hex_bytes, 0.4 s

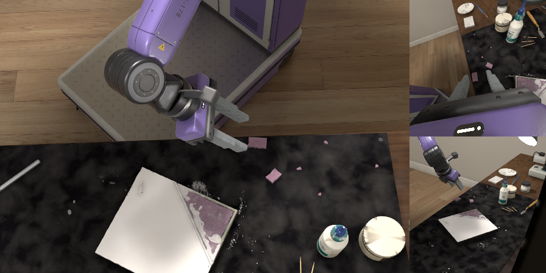R 22 907 398, 62 78 -3, -8 3 -100, 48. Camera 1017, -4 92 39, 100 5 0

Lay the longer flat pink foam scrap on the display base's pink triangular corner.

7A6701AA578E97B8098FC
